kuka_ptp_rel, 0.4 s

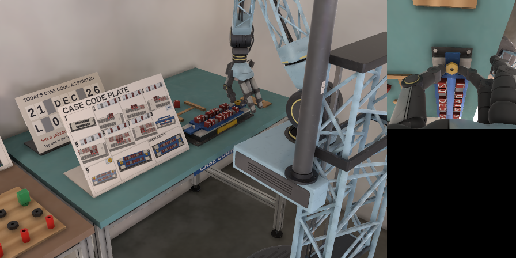R joints -11 26 -35 126 25 35 132, 540 -163 71, -1 0 -100, -99 -10 1, 26, tips 0 -25 175, 30 95 177, 0 24 177, -30 106 172. Torso joints 447. Base. Camera -608 1047 830, 67 -56 -48, -64 -77 0

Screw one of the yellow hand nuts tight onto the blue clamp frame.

PTP_REL {A1 0.84, A2 0.24, A3 0.09, A4 -0.34, A5 0.11, A6 0.14, A7 -0.77}
GRIP(28.6)
SET_thumb({thumb_x 0.0, thumb_y -3.2, thumb_z 0.7})
SET_middle({middle_x 0.0, middle_y 4.0, middle_z -0.1})
